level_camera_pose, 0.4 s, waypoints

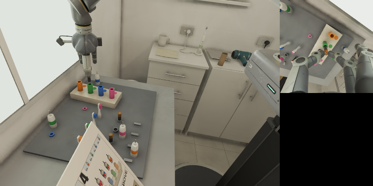R -200 358 643, -2 100 7, -25 -7 97, 9, tips 0 -17 175, 30 97 176, 0 15 178, -30 96 176. Base. Camera 523, 6 58 81, 100 -10 0
R450589411498600507475493597009t500500500i500500500m500500500r500500500 B500500500

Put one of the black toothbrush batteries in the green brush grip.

R451592411498600507475493597000t500508497m500487494
